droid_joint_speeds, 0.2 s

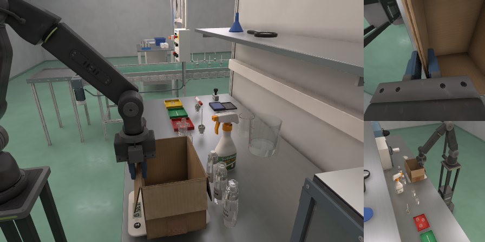R joints 0 17 120 0 43 90, 361 -50 150, 0 0 -100, 100 0 0, 17. Camera 384 -565 522, 16 89 -42, 98 -19 -2

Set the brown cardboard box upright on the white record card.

[0.00, 0.00, -0.01, 0.00, 0.01, 0.00, 0.55]
